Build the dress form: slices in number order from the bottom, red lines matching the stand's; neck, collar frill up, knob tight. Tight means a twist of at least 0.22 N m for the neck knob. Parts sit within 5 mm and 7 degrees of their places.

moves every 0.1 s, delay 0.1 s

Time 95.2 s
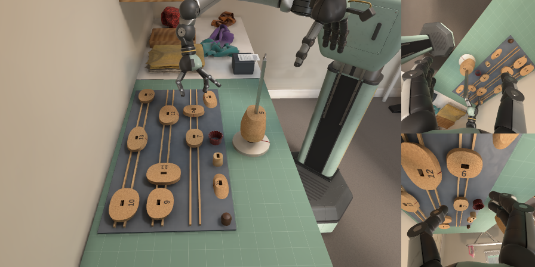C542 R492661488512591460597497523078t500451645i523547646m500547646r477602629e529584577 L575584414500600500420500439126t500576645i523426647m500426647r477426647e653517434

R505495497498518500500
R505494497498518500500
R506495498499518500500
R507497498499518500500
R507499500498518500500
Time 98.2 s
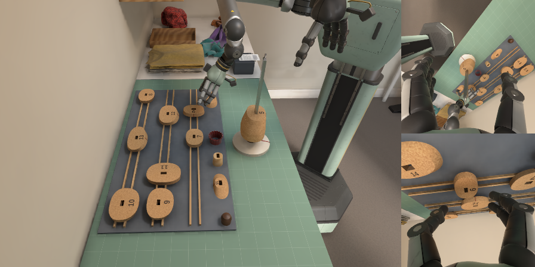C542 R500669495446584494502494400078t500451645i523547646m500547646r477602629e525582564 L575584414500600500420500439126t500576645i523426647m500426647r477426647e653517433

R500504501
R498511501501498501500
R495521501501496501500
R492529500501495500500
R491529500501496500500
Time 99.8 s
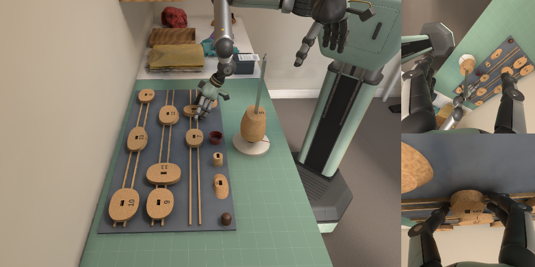C542 R494689495446584493509497400070t500455645i523542646m500543646r477602629e524590564 L575584414500600500420500439126t500576645i523426647m500426647r477426647e653517433

Rt500499500i500495500m500500501
Rt500502500i500498500m500497500
Rt500509499i500493499m500491499r500496503
Rt500517498i500489499m500486498r500494505
Rt500518497i500489498m500486498r500494505
Rt500518497i500488498m500485498r500494505
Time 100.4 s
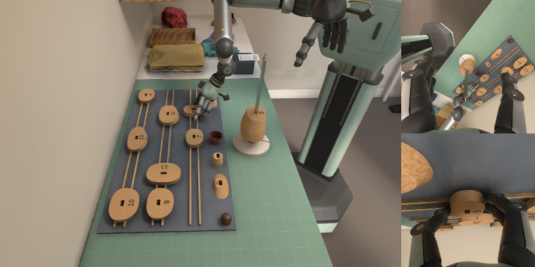C542 R494689495446584493509497400062t500459645i523536646m500539647r477599632e524590564 L575584414500600500420500439126t500576645i523426647m500426647r477426647e653517433

R502498500t500518497r500494505
R502492500r500493505e500496499
R501483499r500493504e500493501
R502470496500498500500e501489504 Le497501501
R504459491500495500500r500495503e501486504
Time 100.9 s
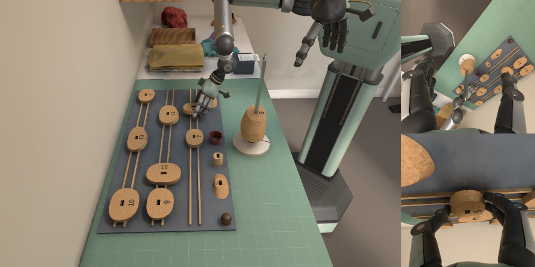C542 R494684494446584492509497400061t500460645i523535646m500538647r477588640e525588565 L575584414500600500420500439126t500576645i523426647m500426647r477426647e653516433

R505455483500490500500r500493504e502486504
R507457476500485500500e501485501
R509460470500482500500
R509461468500482501500
R510459470500482501500r500498501
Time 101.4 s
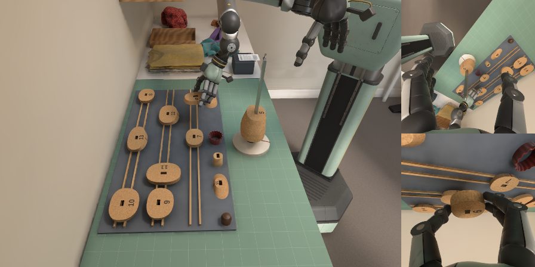C542 R497661482450584479533496406061t500460645i523535646m500538647r477581644e526581567 L575584414500600500420500439126t500576645i523426647m500426647r477426647e653516433

R511457473500482500500
R512455478500481500500
R513453481500481500500
R513452485500482500500e504484503
R512451488500482500500
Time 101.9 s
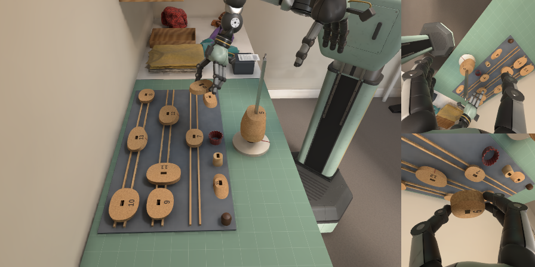C542 R503638469460584463564497423061t500460645i523535646m500538647r477580645e526574567 L575584414500600500420500439126t500576645i523426647m500426647r477426647e653516433

R512450491500482500500
R513450493500482500500
R515451494500482500500e505483502
R518453494500482500500e508474502
R523455492500482500500e508473500
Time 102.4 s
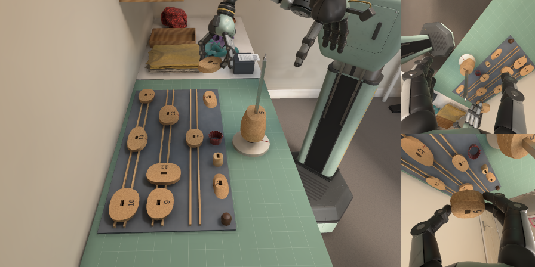C542 R510611464474584452586497449061t500460645i523535646m500538647r477580645e529566570 L575584414500600500420500439126t500576645i523426647m500426647r477426647e653517434

R529459490500482500500e508475496
R536466488500482500500e507477494
R540474487500482500500e505482492
R544482486500482499500e503486489
R545490485500483499500
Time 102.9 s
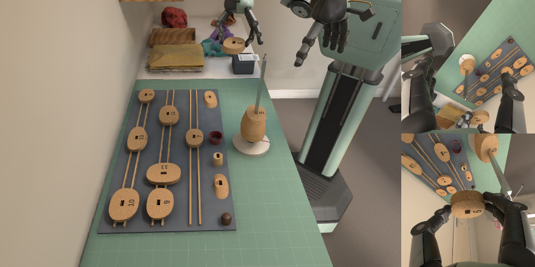C542 R528593457492584446598498481061t500460645i523535646m500538647r477580645e533553568 L575584414500600500420500439126t500576645i523426647m500426647r477426647e653516433

R545497485500484500500
R541501487500488500500
R532502490500493500500
R520501494
R511500497
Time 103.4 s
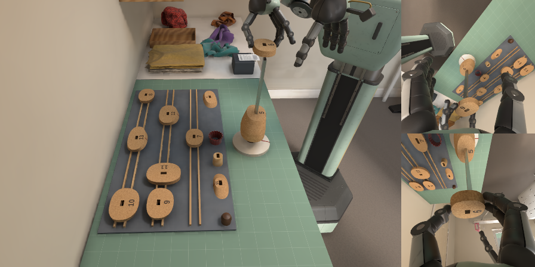C542 R549592450503584446600498503061t500460645i523535646m500539647r477580645e533548561 L575584414500600500420500439126t500576645i523426647m500426647r477426647e653516433

hold
hold
hold
R501503502500501499500
R500506503501502499500
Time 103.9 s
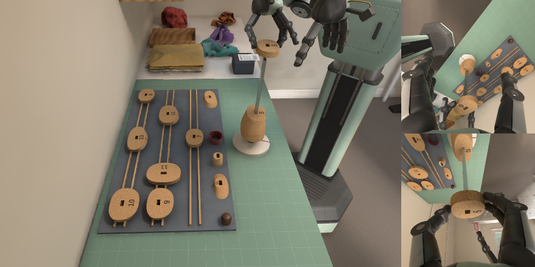C542 R550593450504584446600497503061t500460645i523535646m500538647r477580645e533548560 L575584414500600500420500439126t500576645i523426647m500426647r477426647e653516433

R500509503501502500500
R501512501e499502501
R502514500
R502513500
R502514501
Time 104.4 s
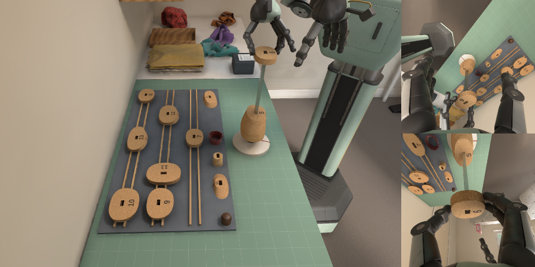C542 R550599450503584447600497500061t500460645i523535646m500539647r477580645e533550561 L575584414500600500420500439126t500576645i523426647m500426647r477426647e653516433

R501518501
R501527501
R501535501
R501542501e493517498
R501548501e493518498
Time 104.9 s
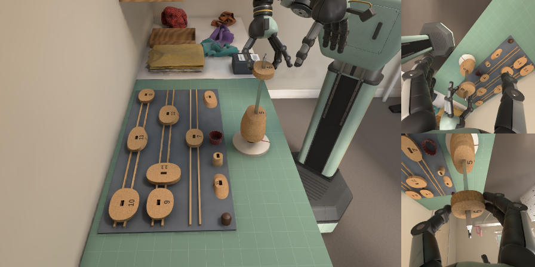C542 R550612450503584447600497500061t500460645i523535646m500539647r477580645e530556561 L575584414500600500420500439126t500576645i523426647m500426647r477426647e653516433

R501550501e493519496
R501549501e492521496
R501549501e493520493
R501547501e493520495
R501539501e495517494
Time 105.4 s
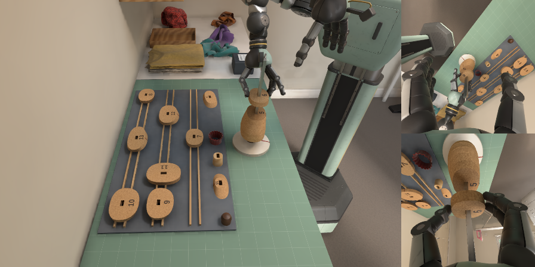C542 R550641450503585447600497500061t500460645i523535646m500539647r477580645e526566559 L575584414500600500420500439126t500576645i523426647m500426647r477426647e653516433

R501529501e496513495
R501519501
R501511501
R501505501
hold
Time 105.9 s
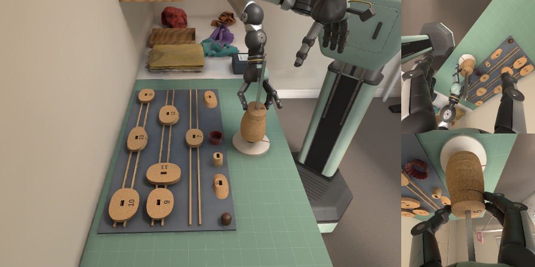C542 R550653451503584447600497500061t500460645i523535646m500539647r477580645e524572557 L575584414500600500420500439126t500576645i523426647m500426647r477426647e653516433

hold
R501500500t500509499i500494500m500492499
R501499500t500501500i500499500m500500501
Rt500499500i500501500m500501500
R501497501
R501492507501500500500t500499500i500501500m500500499
R500486514503500500500t500499500m500501500
R500483520504500501500t500495500i500505500m500504500r500501499
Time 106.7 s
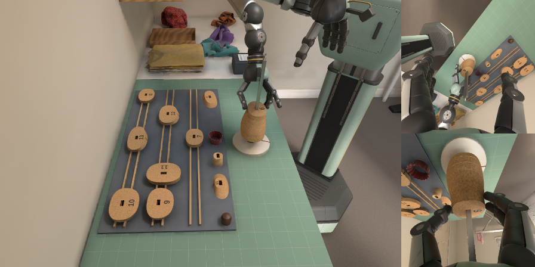C542 R549652452503585447600497500065t500459645i523537646m500541647r477580645e525572559 L575584414500600500420500439126t500576645i523426647m500426647r477426647e653516433

R500482524505500501500t500492500i500510500m500508500r500512493
R500484526505500500500t500490500i500512500m500509500r500516490
R499488525505500500500t500493500m500506500r500515490
R495492519r500512491
R490495513r500509494
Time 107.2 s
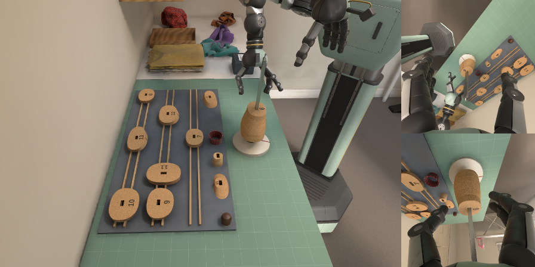C542 R549645464503589454600497500080t500451645i523547646m500549647r477591638e528570568 L575584414500600500420500439126t500576645i523426647m500426647r477426647e653516433

R480496515500500500500
R470496520499499500500r500503498
R462497523498500500500
R458499523498500499500
R455503518498500499500
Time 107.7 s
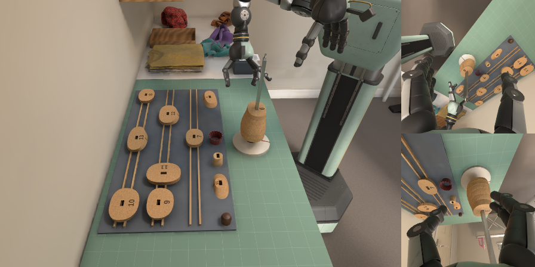C542 R535642475503589454600497501083t500449645i523550646m500550647r477602630e532577582 L575584414500600500420500439126t500576645i523426647m500426647r477426647e653516433

R454508511498500500500
R455513501498500500500
R456518493498500500500e493495487
R461523484498500500500e489490479
R466525478497500500500
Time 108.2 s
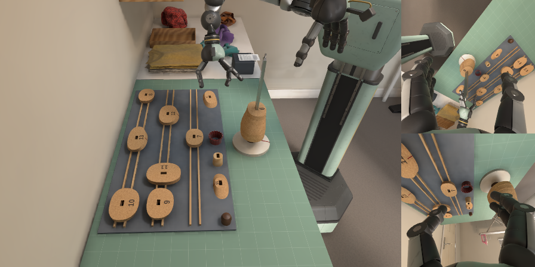C542 R510648480505587450600495501083t500449645i523550646m500550647r477602629e533581585 L575584414500600500420500439126t500576645i523426647m500426647r477426647e653516433

R472526473
R476528469498501500500
R482527468497501501500
R486524469
R492516477499500500500
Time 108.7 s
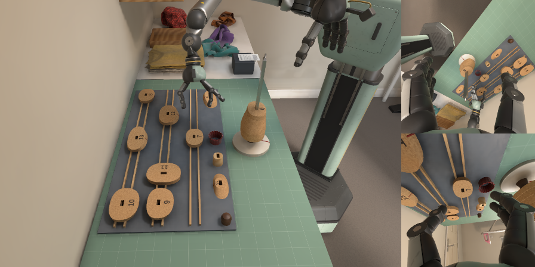C542 R494662467506585448600494502084t500449645i523550646m500550647r477602629e526579567 L575584414500600500420500439126t500576645i523426647m500426647r477426647e653517434

R496510485499500500500
R500504493
hold
hold
hold
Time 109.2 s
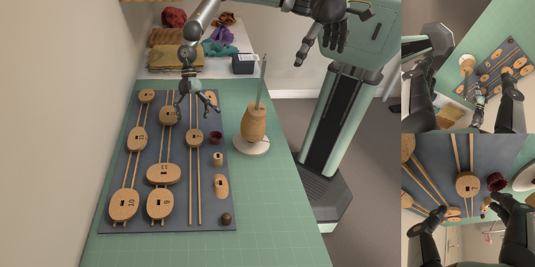C542 R490669458506584446600494502084t500449645i523550646m500550647r477602629e523581559 L575584414500600500420500439126t500576645i523426647m500426647r477426647e653517434

R501504500500499500500t500502500i500498500m500499500
R501511499500498499500t500501500i500499500m500501500
R502522497500496497500t500505500i500495500m500497500r500499501
R502531496500494496500t500501500i500498500m500499500r500500499
R502533495500495497500m500500499r500500499
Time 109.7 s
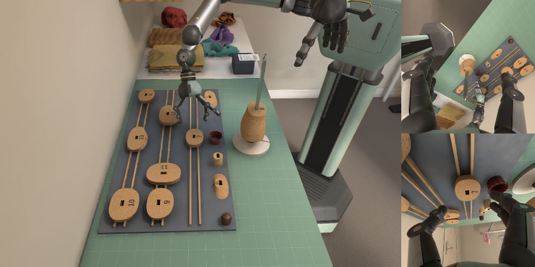C542 R490675457510584446600492505082t500450645i523548646m500550647r477602629e523583555 L575584414500600500420500439126t500576645i523426647m500426647r477426647e653517434

R502528494500497498500t500506500i500494500m500495500r500498502
R502519495t500499500i500500501m500499500r500501499
R502512497t500502500i500498500m500497500
R502505499500500501500t500498500i500503500m500501500
Rt500499500r500504497
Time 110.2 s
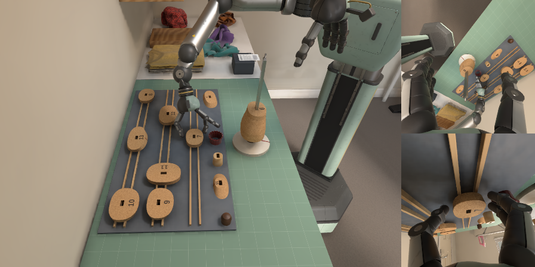C542 R491689454516583447599488511076t500452645i523545647m500547647r477601631e522590547 L575584414500600500420500439126t500576645i523426647m500426647r477426647e653517434

Rr500504496
hold
Rr500501499
hold
R501498500
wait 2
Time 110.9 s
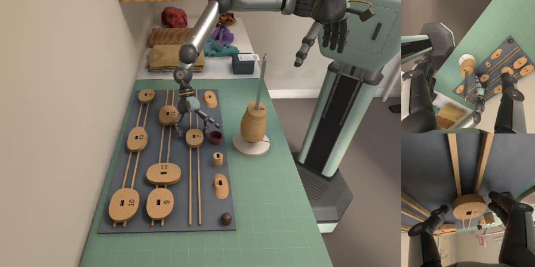C542 R491689454515584447599489511077t500452645i523547647m500547647r477603629e522590547 L575584414500600500420500439126t500576645i523426647m500426647r477426647e653517434

hold
R501499500t500503500i500496500m500497500
R501500499t500507500i500493500m500493500e499498493
R501501499t500510500i500490500m500490500
R501500498t500510500i500489500m500489500
Rt500510500i500494500m500489500
R502499500t500498500i500495500m500501500
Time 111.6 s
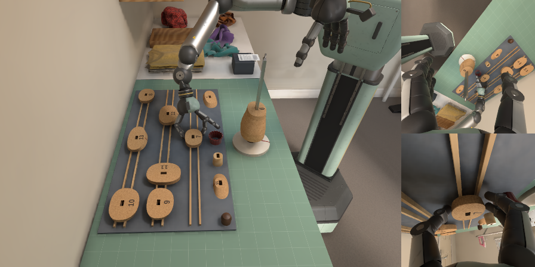C542 R490690454515584447599489511063t500459645i523537647m500540647r477603629e521589546 L575584414500600500420500439126t500576645i523426647m500426647r477426647e653516433

Rt500502500i500499500m500498500
Rt500509499i500494499m500492499r500496503
Rt500516497i500490498m500487498r500494505
Rt500518497i500489498m500485498r500494505
Rt500518496i500490498m500483497r500494505
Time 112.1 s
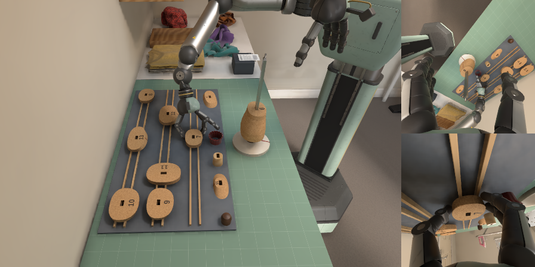C542 R491690454515584447599489511062t500461645i523530646m500540647r477600632e521589546 L575584414500600500420500439126t500576645i523426647m500426647r477426647e653516433

R502498500m500482497r500494505
R501492500r500493505
R501483500t500517497r500493504
R503469500r500493504
R504457500r500493504
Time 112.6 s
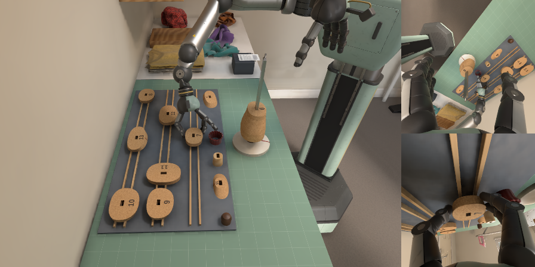C542 R491687454515584447599489511060t500462645i523530646m500540647r477590639e521588547 L575584414500600500420500439126t500576645i523426647m500426647r477426647e653516433

R507450500r500493504
R510447500500501500500r500493504
R512447500
R513447500e504479509
R514448499501501500500e505477507
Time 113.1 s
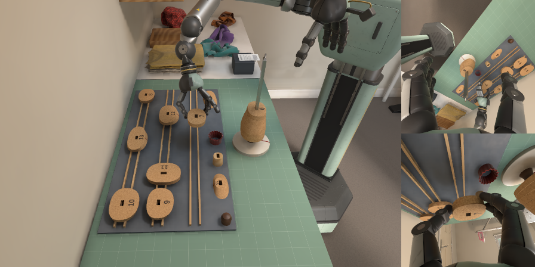C542 R494660454514583447599489510060t500462645i523530646m500540647r477580644e523577556 L575584414500600500420500439126t500576645i523426647m500426647r477426647e654516433

R515447499
R515448500
R514448500500501499500
R514447499
R515449499
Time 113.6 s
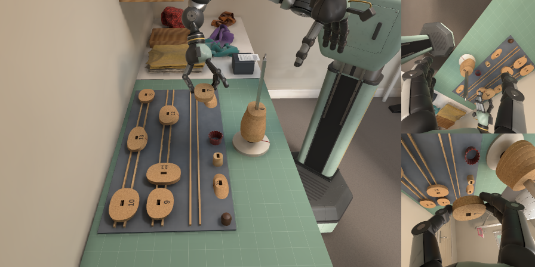C542 R501632453513583446599489507060t500462645i523530646m500540647r477579645e526567561 L575584414500600500420500439126t500576645i523426647m500426647r477426647e653516433

R517448499500500500500e506479498
R520449500501501500500e507478499
R526453500501501500500e507480499
R532458499e507483500
R538466499500501500500
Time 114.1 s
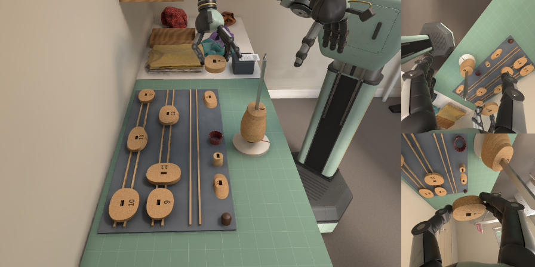C542 R509607453513584447599489506060t500462645i523529646m500540647r477579645e530556562 L575584414500600500420500439126t500576645i523426647m500426647r477426647e653516433

R544473499
R547483500500501500500
R550490500
R549497500
R544500499501500500500e502494499
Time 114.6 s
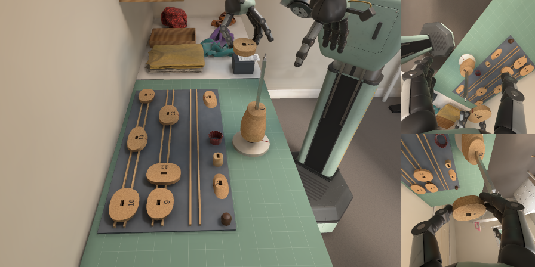C542 R534593452511583446599489504060t500462645i523529646m500540647r477579645e532552564 L575584414500600500420500439126t500576645i523426647m500426647r477426647e653516433

R534502500
R523501500
R511501500
hold
R501499500
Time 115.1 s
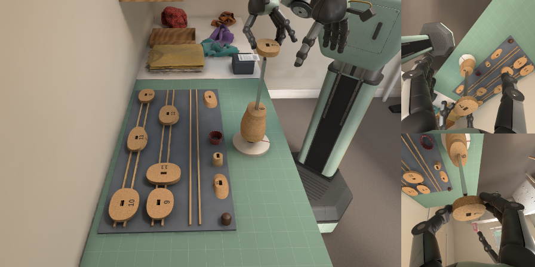C542 R550593452511584447599489503060t500462645i523529646m500540647r477579645e533550563 L575584414500600500420500439126t500576645i523426647m500426647r477426647e653516433

R502499500
hold
R502503502500501500500
R501507504499502500500
R501511503
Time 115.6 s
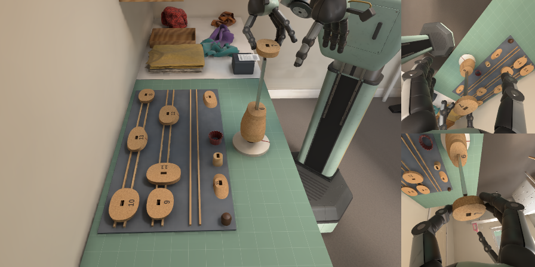C542 R550594452511584447599489503060t500462645i523529646m500540647r477579645e533551563 L575584414500600500420500439126t500576645i523426647m500426647r477426647e653516433

R501513501
R502514500
R502515500
R502518500
R502523501
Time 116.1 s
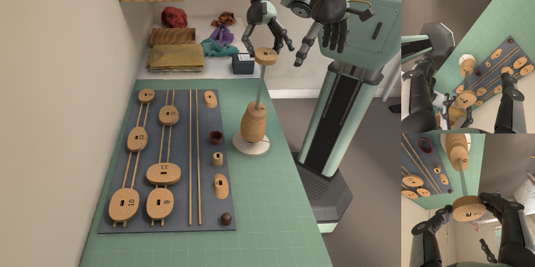C542 R549602453511583446599489502060t500462645i523529646m500540647r477579645e532555565 L575584414500600500420500439126t500576645i523426647m500426647r477426647e653516433

R501533501e497510499
R501543501
R501549501
R501551501
R502551501
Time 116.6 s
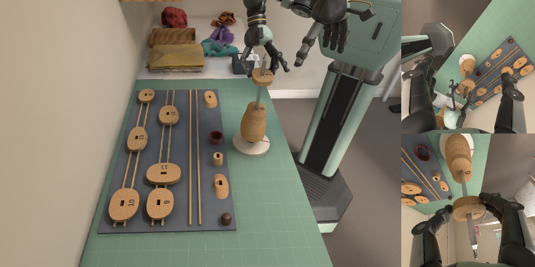C542 R549622453511583446599489502060t500462645i523529646m500540647r477579645e529562565 L575584414500600500420500439126t500576645i523426647m500426647r477426647e653516433

R502549501e495516494
R501541501
R502531501
R502520501
R501512501
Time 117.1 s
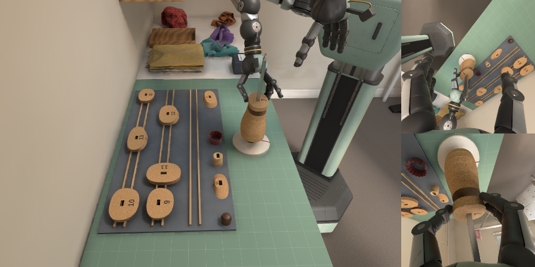C542 R549645453511583446599489502060t500462645i523529646m500540647r477579645e526571563 L575584414500600500420500439126t500576645i523426647m500426647r477426647e653516433

R501505501
hold
hold
Rt500509499i500496499m500491499
Rt500501500i500500501m500500501
R501498501t500499500i500501500m500501500
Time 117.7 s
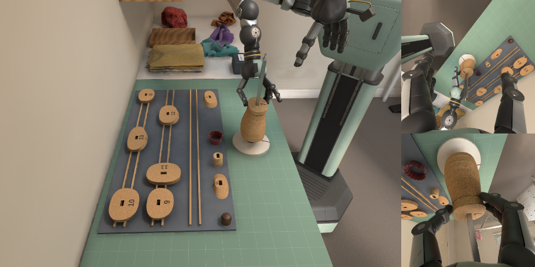C542 R549649453510583446599489502061t500462645i523529646m500540647r477579645e526573563 L575584414500600500420500439126t500576645i523426647m500426647r477426647e653516433

R501496501
R500491506502500501500t500499500i500501500m500500499
R499486513503500501500t500499500m500501500
R498483519504500501500t500495500i500505500m500505500r500502499
R497482524505500501500t500492500i500513500m500508500r500512493
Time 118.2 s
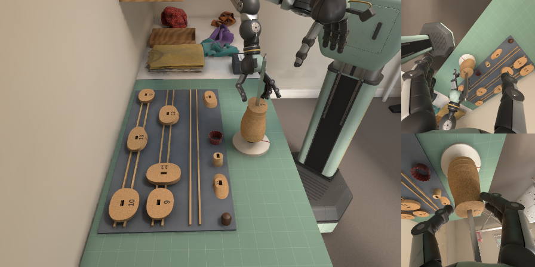C542 R549646456510585448599490501064t500460645i523530646m500542647r477579645e526572565 L575584414500600500420500439126t500576645i523426647m500426647r477426647e653516433

R496485525505500501500t500489500i500517500m500510500r500517490
R496489525505500501500t500488500i500517501m500511500r500517489
R493495520503501501500t500490500i500513500m500509500r500511492
R488501514501502501500t500494500m500504500r500506495
R479507517500503500500r500504496
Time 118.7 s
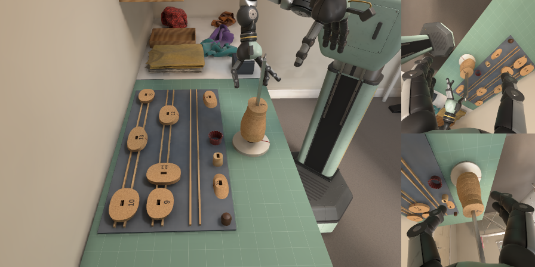C542 R545640470508589454600491500092t500447645i523551647m500556647r477599633e530572575 L575584414500600500420500439126t500576645i523426647m500426647r477426647e653517433

R469510523499504501500m500498500r500503497
R461512525499505501500r500504496
R456513524499506501500r500503498
R455514520499506502500
R454514517499505502500r500504496
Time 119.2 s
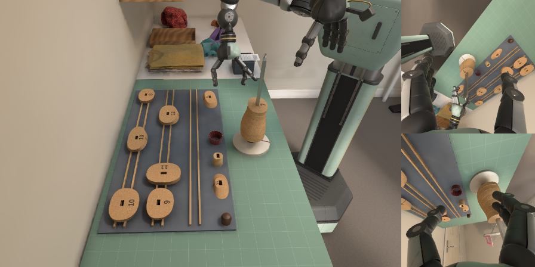C542 R524647482503588452599492491092t500445645i523553646m500555647r477600632e535582588 L575584414500600500420500439126t500576645i523426647m500426647r477426647e653517433

R453514513499505502500r500502498
R451514511499506502500
R451514509499506502500
R451514507499506502500e495495491
R450513505499506502500e491494487
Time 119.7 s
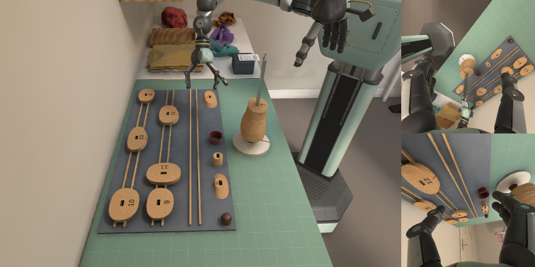C542 R497655489496587451598494482092t500445645i523553646m500555647r477602629e536585590 L575584414500600500420500439126t500576645i523426647m500426647r477426647e653517433

R449512503498506502500
R450515502499506502500
R450514501499506502500
R450514502499506502500
R452514504499506503500
